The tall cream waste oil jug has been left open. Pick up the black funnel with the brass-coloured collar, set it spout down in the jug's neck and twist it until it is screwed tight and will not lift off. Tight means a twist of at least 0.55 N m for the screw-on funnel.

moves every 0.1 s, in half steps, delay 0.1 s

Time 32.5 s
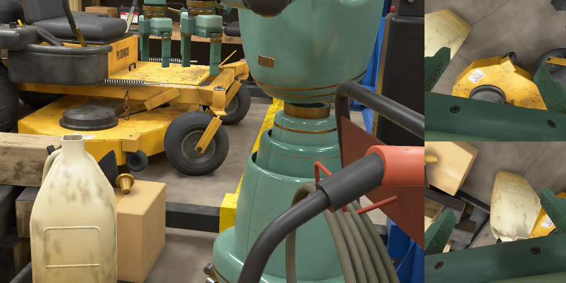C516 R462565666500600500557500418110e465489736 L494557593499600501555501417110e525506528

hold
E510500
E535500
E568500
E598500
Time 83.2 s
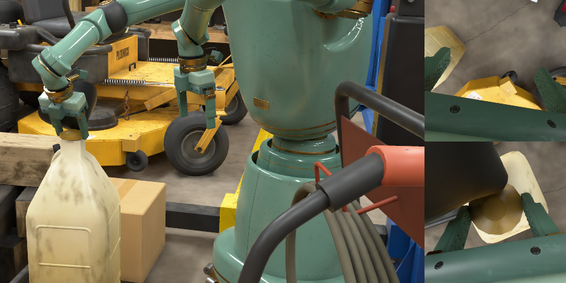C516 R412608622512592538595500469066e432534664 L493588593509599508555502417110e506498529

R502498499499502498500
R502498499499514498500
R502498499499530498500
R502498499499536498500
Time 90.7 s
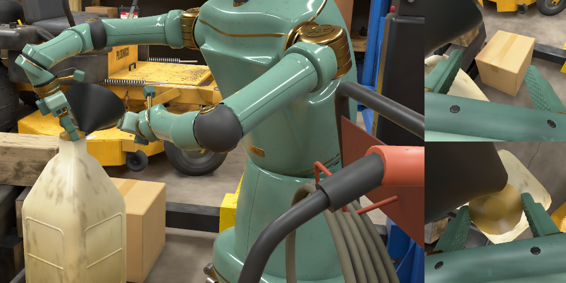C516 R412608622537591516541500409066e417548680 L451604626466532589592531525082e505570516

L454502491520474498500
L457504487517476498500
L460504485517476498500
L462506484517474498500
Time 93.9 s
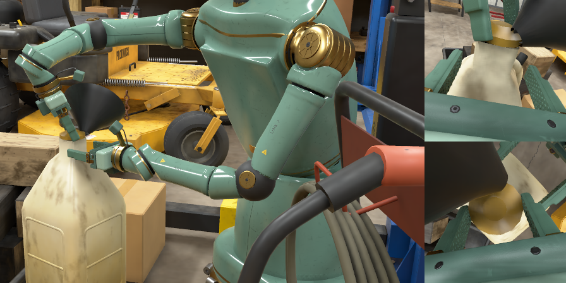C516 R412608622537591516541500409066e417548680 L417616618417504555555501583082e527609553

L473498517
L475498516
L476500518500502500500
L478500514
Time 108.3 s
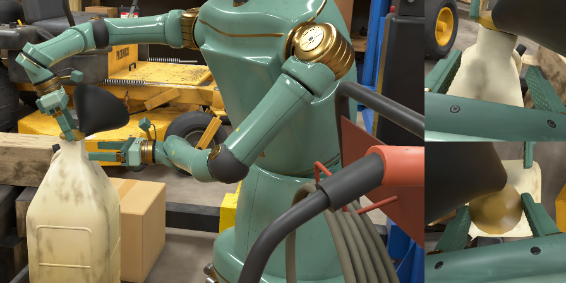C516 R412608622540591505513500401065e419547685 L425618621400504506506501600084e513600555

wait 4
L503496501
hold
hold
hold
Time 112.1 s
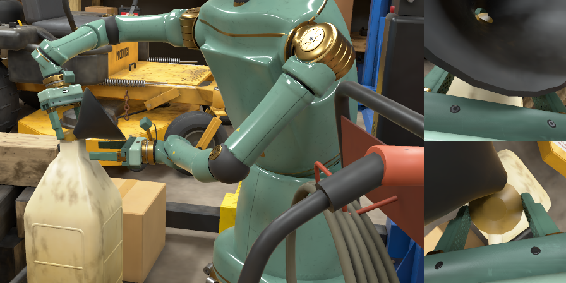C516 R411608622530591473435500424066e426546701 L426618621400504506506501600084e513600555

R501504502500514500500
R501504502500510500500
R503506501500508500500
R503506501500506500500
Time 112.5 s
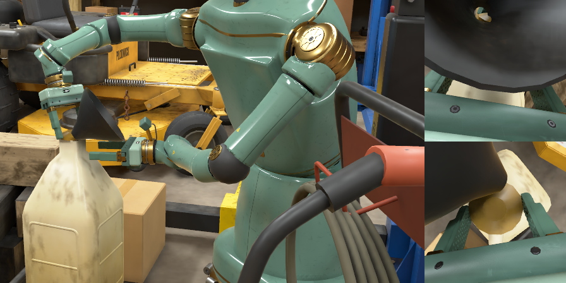C516 R411608622528591471428500431066e427546702 L426618621400504506506501600084e513600555

hold
hold
R500498500
R500492500
hold
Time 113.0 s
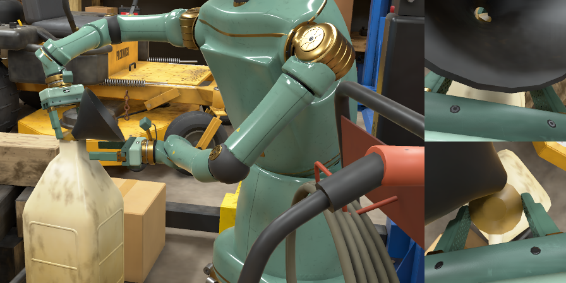C516 R411608622527591470427500432066e427546703 L426618621400504506506501600084e513600555

R502490499500498500500
R502490499500492500500
R502490499500488500500
R500492500498482501500
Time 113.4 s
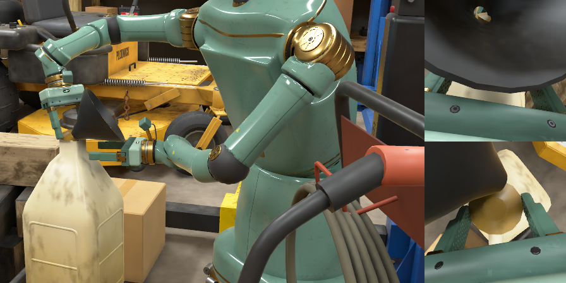C516 R411608622528592471428500431066e427546702 L425618621400504506506501600084e513600555

R503492501498474501500
R503492501500472500500
R500492500500470500500
R500492500498470501500
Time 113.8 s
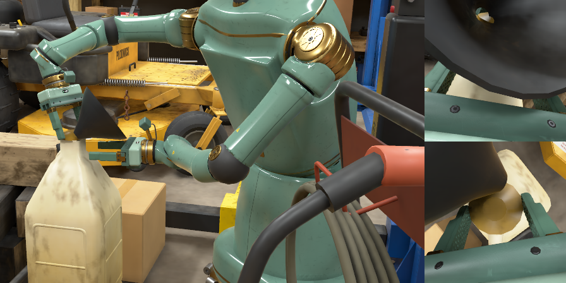C516 R412608622533591476442500419065e425546699 L425618621400504506506501600084e513600555

R501492502497470499500
R501492502500470500500
R500492500500470500500
R500492500498472501500
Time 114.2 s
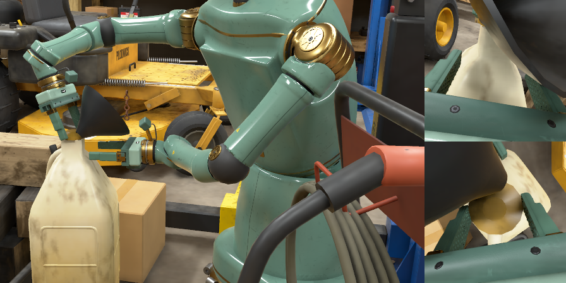C516 R411608622538591485462500407065e423547694 L425618621400504506506501600084e513600555

R503492501497476499500
R503492501497482499500
R501492502500490500500
R501492502501494502500
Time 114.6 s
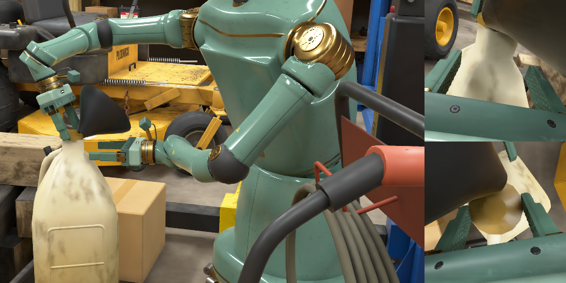C516 R412608622540591491481499402065e421548691 L425618621400504506506501600084e513600555

R500492500
R500492500
hold
R500492500500500500514
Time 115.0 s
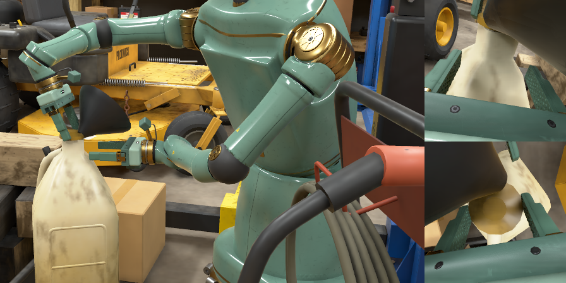C516 R411608622540591493483500401065e421548690 L425618621400504506506501600084e513600555

R500492500500500500507
hold
R504500503
R505500502500498500500
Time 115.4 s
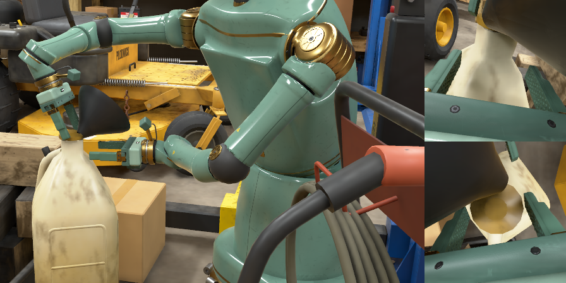C516 R411607622540591493483499401072e421547690 L426618621400504506506501600084e513600555

hold
hold
hold
R500500500500498500500
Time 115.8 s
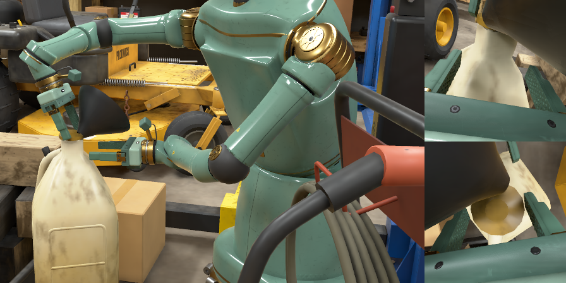C516 R412607622540591493484499401072e421547690 L425618621400504506506501600084e513600555

R497502499500496500495
hold
hold
R500498500
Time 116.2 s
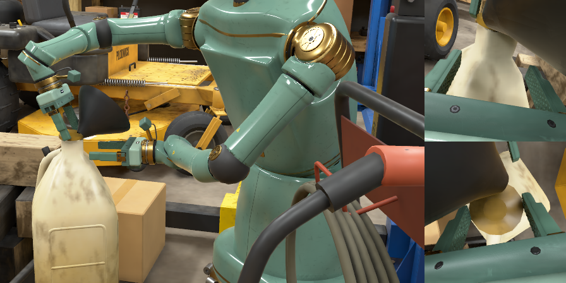C516 R411607621540591494486499401068e421548690 L425618621400504506506501600084e513600555

R500498500500500500460
R500498500500500500460
R501498502500500500490
R501498502500500500490
R501498502500500500490
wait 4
R502504499
R502510499
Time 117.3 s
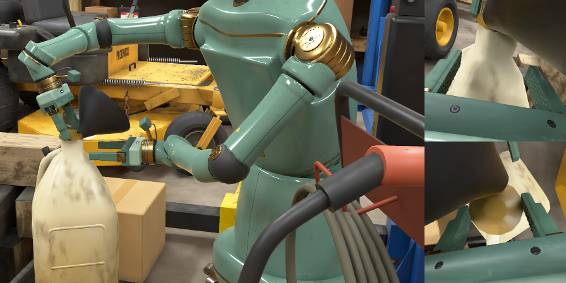C516 R411607621540591494486499401066e421548690 L425618621400504506506501600084e513600555

R501510502500502500500
R501510502500506500500
R500510500500510500500
R500510500500514500500
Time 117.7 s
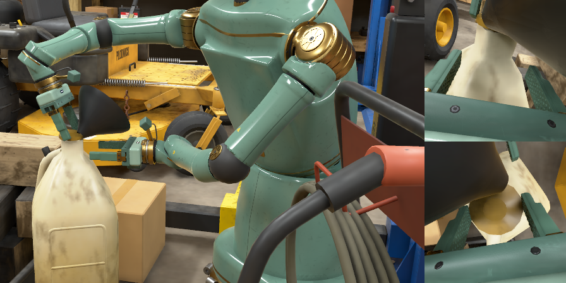C516 R411607621540591493485499401066e421548690 L426618621400504506506501600084e513600555

R500510500500518500500
R501510502500520500500
R503510501500520500500
R503510501500518500500
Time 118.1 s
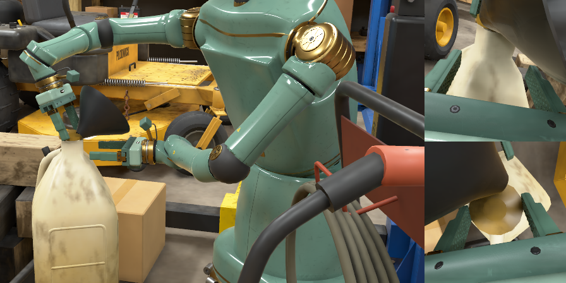C516 R411607621539591489474499403066e422548692 L426618621400504506506501600084e513600555

R501510502500516500500
R500510500500514500500
R500510500500512500500
R501510502500512500500
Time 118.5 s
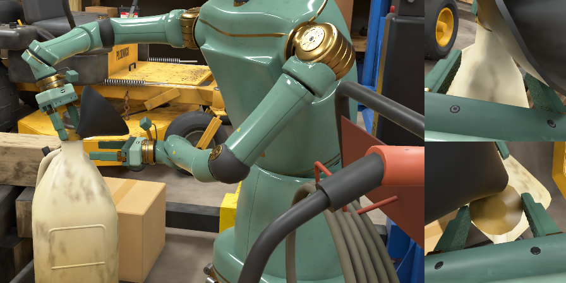C516 R411608621538591486466499406066e422548693 L426618621400504506506501600084e513600555

hold
R500510500500508500500
hold
hold
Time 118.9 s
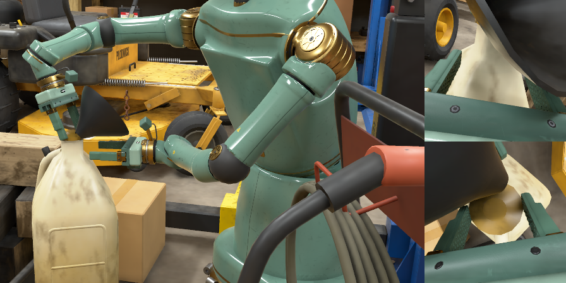C516 R411608621538591484463500407066e423548694 L426618621400504506506501600084e513600555

R501510502500508500500
R501510502500510500500
R500510500500514500500
R500510500500518500500
R500510500500520500500
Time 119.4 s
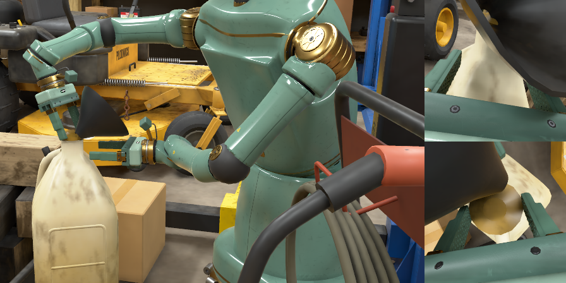C516 R411608621537591483460500409066e423548695 L426618621400504506506501600084e513600555

R502510499498520501500
R502510499498520501500
R502510499498520501500
R502510499498516501500
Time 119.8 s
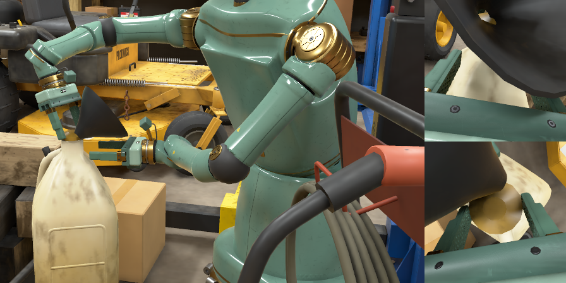C516 R411608621535591480450500413065e424547697 L426618621400504506506501600084e513600555

R502510499498512501500
hold
R500510500498506501500
R500510500498508501500
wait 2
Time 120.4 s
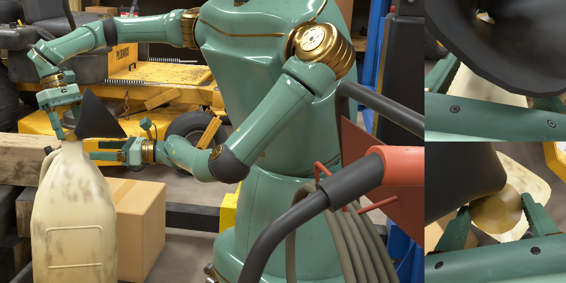C516 R411608621534591478445500417065e424547698 L426618621400504506506501600084e513600555

R500508500
R501506502
R501504502
R503502501
R502500499
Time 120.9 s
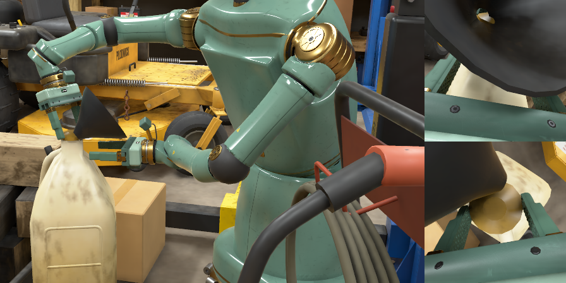C516 R411608622533592477443500418065e425547698 L426618621400504506506501600084e513600555

R502498499
R502496499
R502494499
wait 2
R500496500
R500496500498500501515
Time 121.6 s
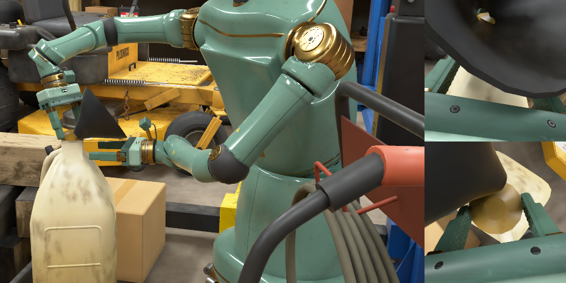C516 R411608622533592477442500418065e425547699 L425618621400504506506501600084e513600555

hold
R501500502
hold
hold
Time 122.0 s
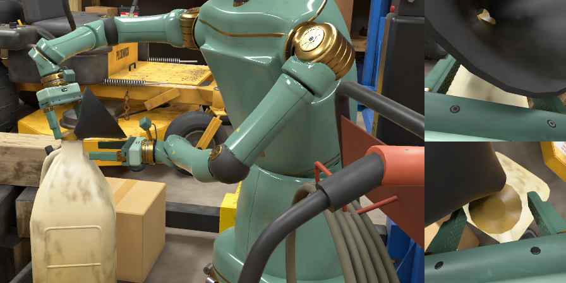C516 R411607622533592476442499418080e425547699 L425618621400504506506501600084e513600555

hold
R497494504500500500503 L507500501500500500504
R493488508500500500505 L515500499499500498506
R492482511 L521500497498500496500
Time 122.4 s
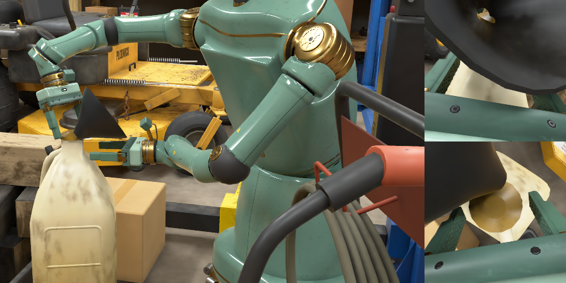C516 R410607622533591476443499418085e425547699 L426618621400504506506501600090e513601554

R492480511500500500503 L523500497500502496500
R491478512 L523500497500502496500
R489476513 L526500497499502494504
R490474515 L528500496498504492500
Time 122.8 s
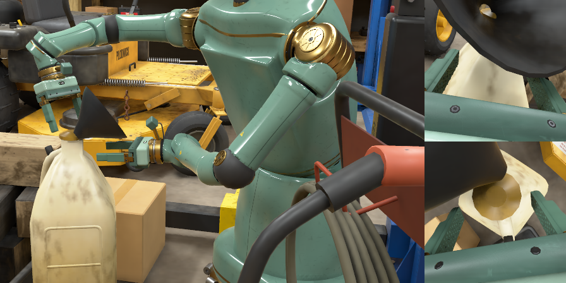C516 R408602625533591476443499418088e426545701 L431618621401508507507501600094e515602552

R488472516500500500505 L529500495497504490500e505500477
R488472516 L528500494498504488500
R487472518 L528500494498504488504
R487470518 L531500490498504488500
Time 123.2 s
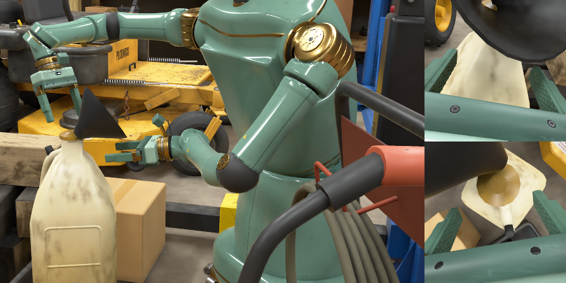C516 R406597628533591476442499418093e427543702 L438618619402516510511502599098e517603547

R487470518502500499504 L533498489497506486500
R488472516 L532498487498506483500
R488470516500500500503 L532496487498506483504
R486470517 L531496486498506483500e497488470
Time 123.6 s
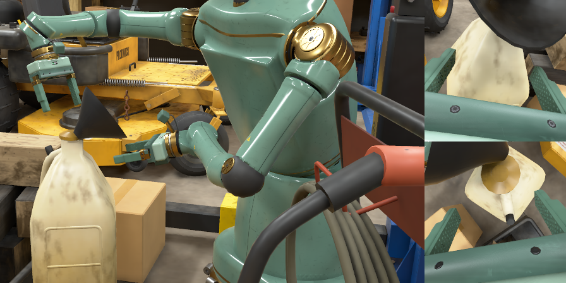C516 R403591632533591477442500418100e427541703 L445618617405527514515503599102e519602541

R486472517 L531496486497506481500
R488474516 L531496486497506481500
R488472516500500500505 L529494486497506481504
R488474516 L527496487497506481500
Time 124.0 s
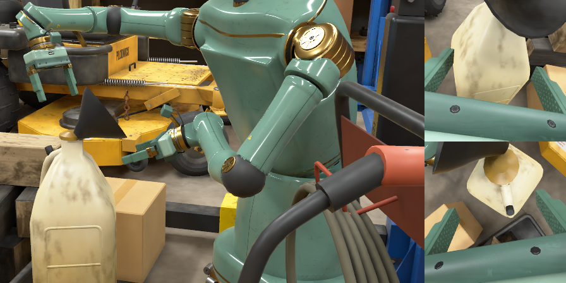C516 R400585635533591476442499418106e428540704 L451617614410540518520502598106e519600534

R490476515 L525496484498506483500
R491478512 L523496483496506484500
R492480511500500500505 L522496486497506486504
R492482511 L518496488498504488500
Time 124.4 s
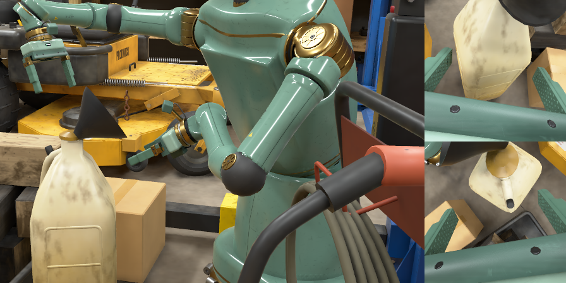C516 R397580638533591476442499418110e428538705 L457617610417552520525502597110e519597529

R493484508 L518496490498504488500
R496490505 L511496494e490486490
L504498498
R501498502
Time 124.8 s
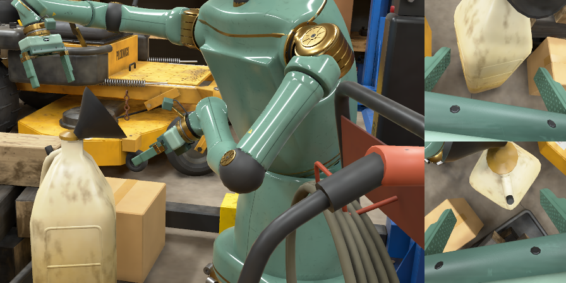C516 R396577640533591476442499418110e428538705 L460616608421557522528501596110e518594526

hold
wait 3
L499500498
hold
L500498500
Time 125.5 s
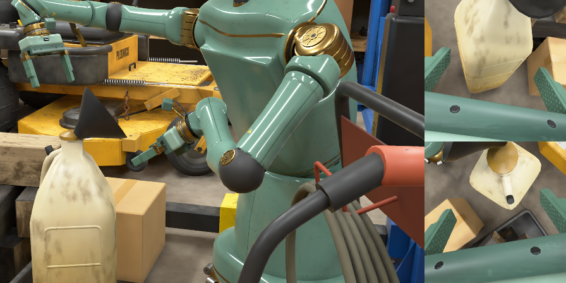C516 R396577640533591476442499418110e428537705 L459616608421557522527501596110e517594526

L501498502
hold
hold
hold
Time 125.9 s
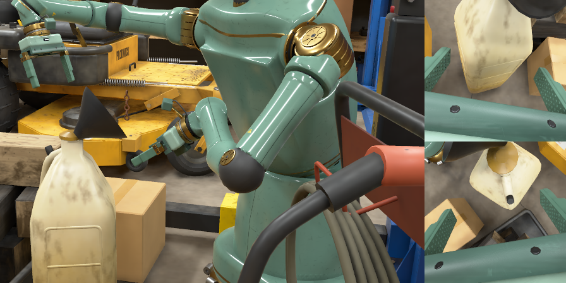C516 R396577640533591476442499418110e428537705 L459616608421557522527501596110e517594526

hold
hold
hold
hold
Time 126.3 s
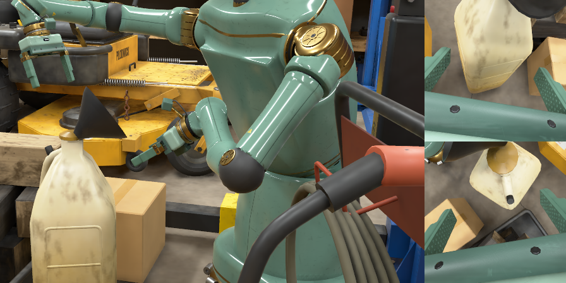C516 R396577640533591476442499418110e428537705 L459616608421557522527501596110e517594526

done
